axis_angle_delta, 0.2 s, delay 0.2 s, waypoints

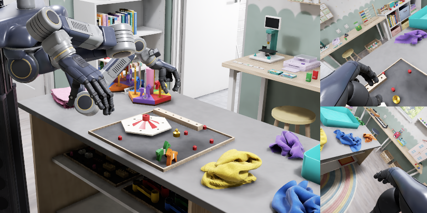R 297 -471 386, 2 0 -100, 94 -34 1, 96, tips 15 -12 123, 21 106 124, 4 106 125, -13 107 122, -28 104 102. L 510 206 210, 19 -14 -97, -82 -56 -8, 27, tips 15 -26 125, 24 -68 126, 6 -68 125, -10 -41 66, -22 -40 59. Base. Camera 502 -1612 816, -2 94 -35, 100 3 2

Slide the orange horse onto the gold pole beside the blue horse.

right position: 0.0 0.0 0.0; rotation: 0.41 0.91 -0.05 0.7; thumb: 0.0 0.0 0.0
left position: 1.9 -1.9 1.6; rotation: 0.02 -0.61 -0.79 5.5; gripper: 2.7; thumb: 0.0 0.0 0.0; middle: 0.0 0.0 0.0; ring: 0.0 0.0 0.0; little: 0.0 0.0 -0.1
base: 0.0 0.0 0.0
